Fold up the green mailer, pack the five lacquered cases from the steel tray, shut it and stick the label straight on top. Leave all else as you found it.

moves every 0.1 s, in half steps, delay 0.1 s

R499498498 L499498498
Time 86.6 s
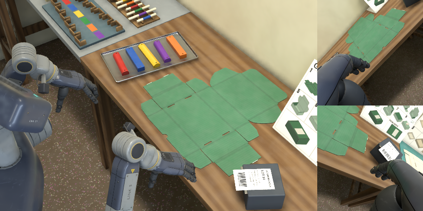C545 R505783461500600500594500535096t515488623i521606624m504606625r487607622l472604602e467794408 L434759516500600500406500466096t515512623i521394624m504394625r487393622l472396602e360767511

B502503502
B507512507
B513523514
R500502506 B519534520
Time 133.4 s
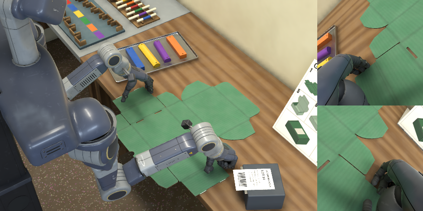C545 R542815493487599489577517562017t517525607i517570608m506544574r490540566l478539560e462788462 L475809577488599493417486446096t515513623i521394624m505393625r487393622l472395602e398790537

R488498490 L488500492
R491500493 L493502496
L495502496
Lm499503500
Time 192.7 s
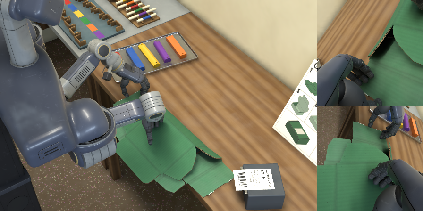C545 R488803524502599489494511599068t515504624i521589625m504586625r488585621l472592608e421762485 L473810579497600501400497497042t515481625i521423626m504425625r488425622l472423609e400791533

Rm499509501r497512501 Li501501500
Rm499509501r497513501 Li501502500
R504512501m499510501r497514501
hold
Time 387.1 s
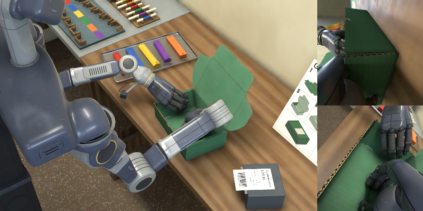C545 R527811527501600502457499590031t516526623i521572624m504573625r487575622l473577610e480783466 L515808562572566522463509592021t511471623i521435624m504435624r488435622l472433610e397782563

Lt504499500i500498500m500498500
L504522495t503499500
Lt503500500
Lt502502501i500498501m500498501r500494500l500494500
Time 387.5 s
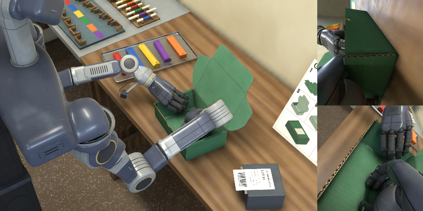C545 R527811527501600502456499590032t516526623i521572625m504573625r487575622l473577610e480783466 L515809562570568521463510593026t513474624i521433625m504433624r488436622l472434610e398781564

Lt502502501m500498501
hold
hold
hold
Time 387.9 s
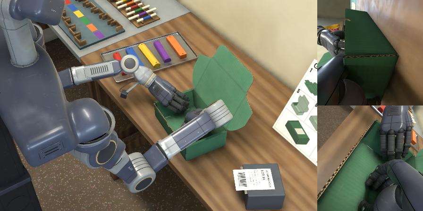C545 R527811526501600501456499590032t516526623i521572625m503573625r487575622l473577610e480783466 L515809561570569520464510593031t515477625i521430626m504431625r488431622l472429610e398781564

hold
L502514499t500499500
L502508499t500497500i500502500m500501500r500501500l500501500
L502502501
L502498501505498495500t500496499r500504500l500503500
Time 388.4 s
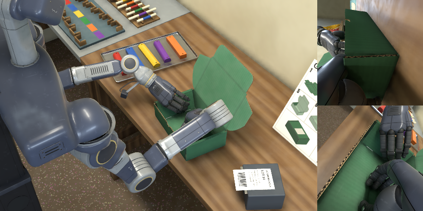C545 R527811526501600501456499590032t516526623i521572625m504573625r487575622l473577610e480783466 L515809561570568520464509593031t515476625i521430626m504431625r488431622l472429610e398781564

L502494501i500504499m500501500r500501500l500501500
L501492502503496497500i500503499m500503500r500503500l500503500
L499494504503496497500t501485497i500509498m500503499r500505500l500505500
L499496504502496499500t502472491i500515496m500506498
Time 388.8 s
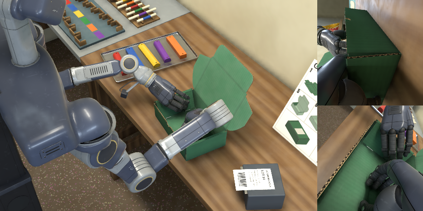C545 R527811527500600501456499590032t516526623i521572625m504573625r487575622l473577610e480783466 L515807562571567523462508592028t516475624i521431626m504434625r488433622l472431610e397782564

L499498504504496501500t504462483i499522492m500509496
L500496500i499520493
L498496499502498501500t503466484i499522492m501508497r500502500l500502500
L498494501502498501500m501508497
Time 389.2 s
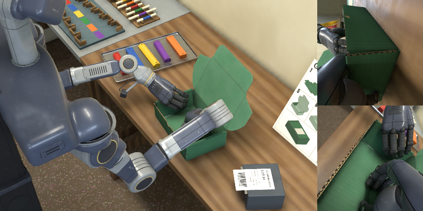C545 R527811527500600501456499590032t516525623i521572625m504573625r487575622l473577610e480783466 L515807563570567526460506592015t517466623i521436624m504438624r488438622l472435610e397782563

L498494501502498501500i499520493m501508498r500503500l500503500
L498494501t502468484i499519493m500508498r500503500l500503500
Lt502468483i499518493m500508497r500503500l500503500
L498494499501500498500t502467483i498517493m500508497r500503500l500503500
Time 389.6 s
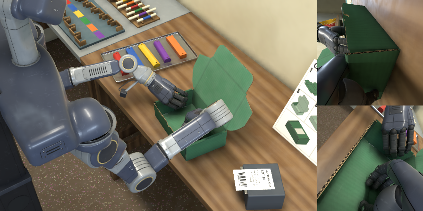C545 R527811527500600501456499590032t516526623i521572625m504573625r487575622l473577610e480783466 L515807564568567528459504591007t517463623i522441624m505441623r488440622l472438610e397782563

Li498516494m500508497r500506498
Lt502468484r501507497l500502500
Lt502468483m500508497
L501492498t502467483l501504499
hold
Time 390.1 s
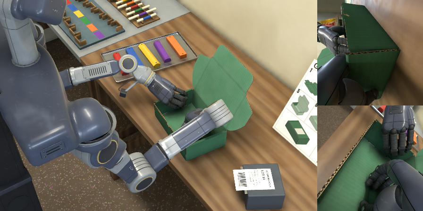C545 R527811527500600501456499590032t516526623i521572625m504573625r487575622l473577610e480783466 L515807564568567528458504591004t517462623i522444624m504443623r488442622l472441610e396782563

hold
hold
Ll501502499
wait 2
L499498498t500472486i498512495m501507497r500505498l501502499
L499504498t499476489i498510496m501506498
L499508498t498478491i499509497m501505498r500504498
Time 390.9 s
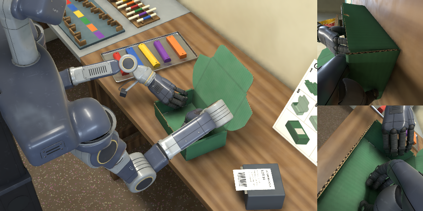C545 R527811527500600501456499590032t516526623i521572625m504573625r487575622l473577610e480783466 L515807564568567528458504591004t517462623i521444624m504443624r488442622l472442609e397782563

L499510498t498480492i500507498l501501500
L499514498t498481493m500504499
L498518499t499482493i499506498
L498522499t499483493i499505498m500503498
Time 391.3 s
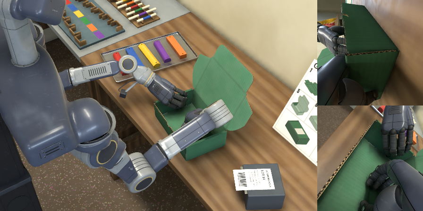C545 R527811527501600501456499590032t516526623i521572625m504573625r487575622l473577610e480783466 L514808564568567528458504591005t515463624i521444624m505443624r488442621l472442609e396782563

L498524499
L500528500t503482493i500507497m500502499r500502499
L500530500t503483493l500501500e495504495
L500530500
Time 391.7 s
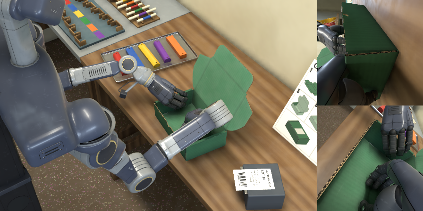C545 R527811526501600502456499590032t516526623i521573625m503573625r487575622l473577610e480783466 L514808564568568528457505590005t514463623i521444624m504442624r487442621l472442609e397782563

L500532500
hold
hold
hold
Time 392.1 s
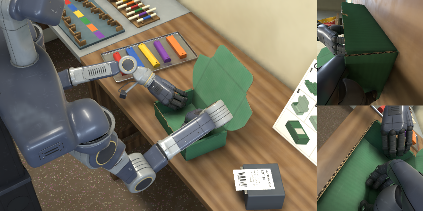C545 R527811526501600502456499590032t515526623i521573625m503573625r487575622l473577610e480783466 L514808564568568528457505590005t513463623i521444624m504442624r487442621l472441610e396782563

hold
L500520500t503487496i499504499m500501500r501502500l501502499
L501512498t502492498i500503499r500501500
L501504496t501497500i500501500l500501500
L502496494t499500500i501500500m500500499r500499500l500499500
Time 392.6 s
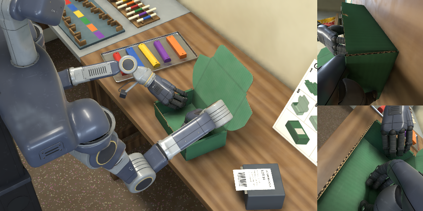C545 R527811526501600501456499590032t516526623i521572625m504573625r487575622l473577610e480783466 L514808564568568528458504590005t514463623i521443624m504442624r488442622l472442609e396782564

L502482494t499501500i500498500m500498500r500498500l500497500
L500468494t499498499i500501500m500500499r500500499l500499500
L498450493500502500500t499499499i500499500m500499500r500499500l500499500
L497436495499500504500t500501499i500497500m500496500r500496500l500497500
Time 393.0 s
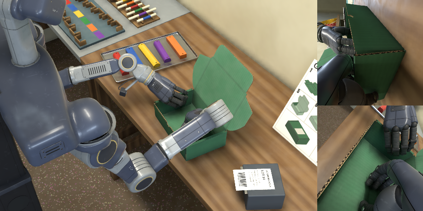C545 R527811527500600501456499590032t516525623i521572625m504573625r487575622l473577610e480783466 L515805564569567528458504591009t514466624i521442624m504441624r487441622l472440609e396781564

L487422501495500509500t500512499i500487500m500488501r500487500l498485500
L475418507492500512500t501506500i500495501m500495501r500494500l500492500
L465438521493498510500t501512501i500489501m500490501r500490500l500488500e491470539
L458468532496496507500t501506501r500494500
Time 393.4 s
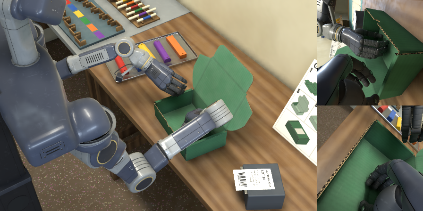C545 R527811527500600501456499590032t516526623i521572625m504573625r487575622l473577610e480783466 L511788564565572526458505591025t514474623i521434625m504433625r487432621l471430610e398776572

L450488546496496505500i500493500
L442494558495494503500m500497500
L433496566496494501500t500501500
L428498571498494501500
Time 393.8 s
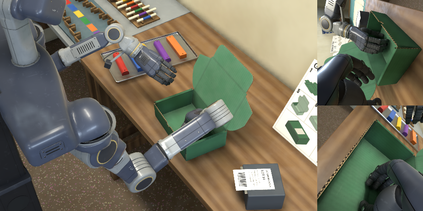C545 R527811527500600501456499590032t516526623i521572625m504573625r487575622l473577610e480783466 L500783574561575525455507589038t515479624i521427625m504427625r487426621l472424610e391774573

L429498574497492503500e457492492
L434500573495492503500e461488499
L440500566497494503500
L448498558497492503500
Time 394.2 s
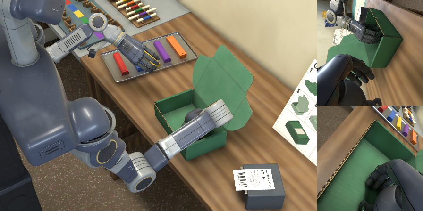C545 R527811527500600501456499590032t516526623i521572625m504573625r487575622l473577610e480783466 L485783590559576526450509586039t515480624i521427625m504426625r487426621l472424610e382774571

R498520493 L460498545493486502500
L467500534489480503500
L472502532486476506500
L477502531485472508500
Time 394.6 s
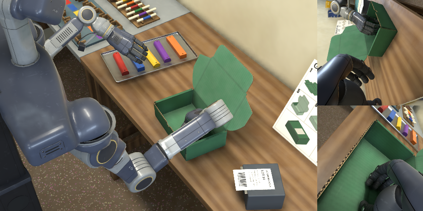C545 R527811527500600501456499590032t516525623i521572625m504573625r487575622l473577610e480783466 L476783600556578527444512582039t515480624i521427625m504426625r487426621l472424610e378773570

L479502529484470506500e487496496
L479502529484468506500
L478502527484470506500
L480504526484470506500
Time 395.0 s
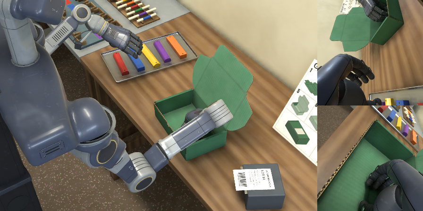C545 R527811527500600501456499590032t516525623i521572625m504573625r487575622l473577610e480783466 L470784608546584528427518566039t515480624i521427625m504426625r487426621l472424610e375773569

L480506526484470506500
L483506524484470506500
L483508524484470506500
L483510522484470506500
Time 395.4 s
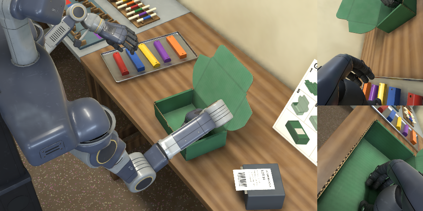C545 R527811527500600501456499590032t516525623i521572625m504573625r487575622l473577610e480783466 L465785614536589527413521545039t515480624i521427625m504426625r487426621l472424610e374773568

L484510520484470506500
L486512519486470506500
L488514520486470506500
L489514516484470506500e496498501
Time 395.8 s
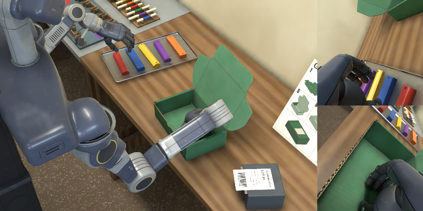C545 R527811527500600501456499590032t516525623i521572625m504573625r487575622l473577610e480783466 L461787619526594522405521522039t515480624i521427625m504426625r487426621l472424610e374774567

L490514514484470506500
L490514512484470506500
L495514509484470506500
L497516510484470506500
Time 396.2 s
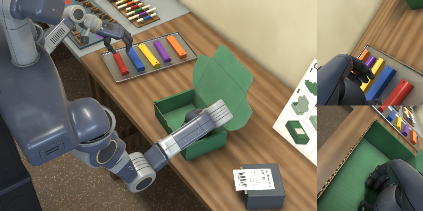C545 R527811527500600501456499590032t516525623i521572625m504573625r487575622l473577610e480783466 L458791623516598514402517494039t515480624i521427625m504426625r487426621l472424610e374774567

L498516506486474506500
L499514504488478505500
L500510500491482504500
L501508498493486502500
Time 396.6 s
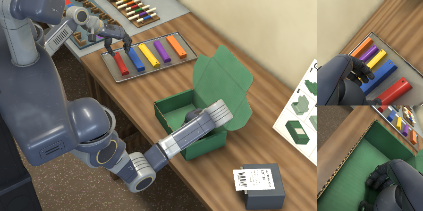C545 R527811527500600501456499590032t516525623i521572625m504573625r487575622l473577610e480783466 L457795625510599506404511473039t515480624i521427625m504426625r487426621l472424610e375774567

hold
hold
hold
R498508493 L500504500499500502500
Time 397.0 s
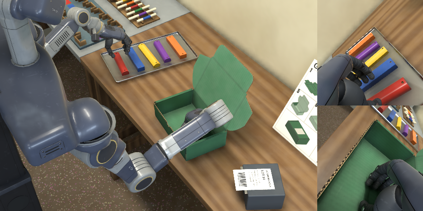C545 R527811527500600501456499590032t516525623i521572625m504573625r487575622l473577610e480783466 L457796625509600503406509466039t515480624i521427625m504426625r487426621l472424610e376775567

R498496493 L500510500
R497484495 L501514498499500504500
R497470497 L499518496498500506500
R497452497t500498500 L499522496498500506500
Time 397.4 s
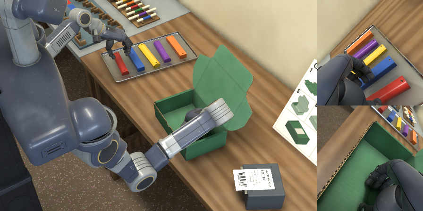C545 R526809526500600500456500590038t515521624i521574625m504574626r487575622l473577610e480783466 L458799625506600502406506466039t515480624i521427625m504426625r487426621l472424610e376775567

R499442498 L499524496498498506500e501498502
R504434493504504501500 L501526496498498506500
R509430484505508504500 L501526498499500504500
R516434471507510504500e516484517 L501524496
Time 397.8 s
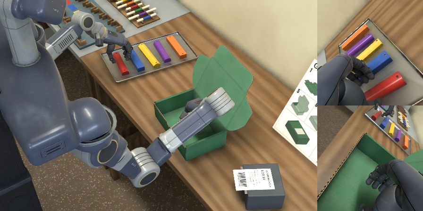C545 R527796525500600502458498591039t515520624i521574625m504574626r487575622l473577610e483781469 L457805625502600501406502465039t515480624i521427625m504426625r487426621l472424610e377775567

R525438463507510504500 L501520496499500502500
R527446458509510505500 L501514498
R527454456510510503500e535496479 L501510498499500502500
R528460452510510503500e545502452 L499506498
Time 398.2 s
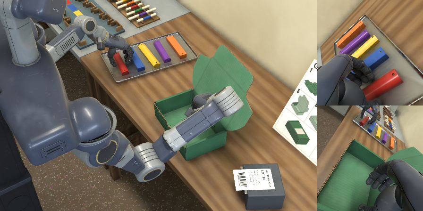C545 R531784519497600508464492593039t515520624i521574625m504574626r487575622l473577610e487778471 L458808625501600500406501465039t515480624i521427625m504426625r487426621l472424610e377775566

R531462449509508505500e548500441 Lt500497500i500503500m500503500r500503500l500503500
R532464445509508505500e546496440 L501498498t501494500m500501500
R535468441510510503500e541494443 Lt500497500i500503500m500503500l500502500
R538470438510510503500e537492444 L500498500t500497500m500501500r500503500l500503500
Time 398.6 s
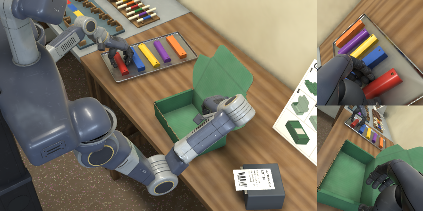C545 R538775507496599516472484595039t515520624i521574625m504574626r487575622l473577610e496778460 L458809625500600500406500465033t515476624i521429625m504428625r487428621l472426610e378776566

R541474437510508503500e534490445 L500498500t500492498i499505499m500503499r500506500l500506500
R538484438510508503500e526492451 Lt500496500i500505500m500504500r500505500l500505500
R535490443508506502500e520492460 Lt500497500m500508500r500505500l500505500
R528492454506506502500e515492469 Li500501500m500499501r500501500l500502500
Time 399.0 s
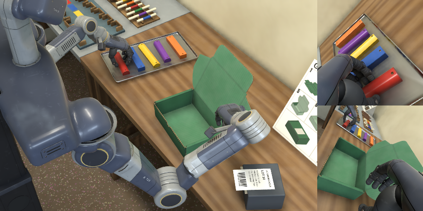C545 R547770494495597523479477595039t515520624i521574625m504574626r487575622l473577610e503776448 L458809625500600500406500465027t515474624i521432625m504431625r487433622l472431610e378776567

R518496466504504501500e511494476 Lt501489497i500504498m500499499r500501500
R509498482 Lt502481495i499507498m500500499r500502499
Lt502481494i499509497m500503498
Li499511498m500505499r501503499l500502500
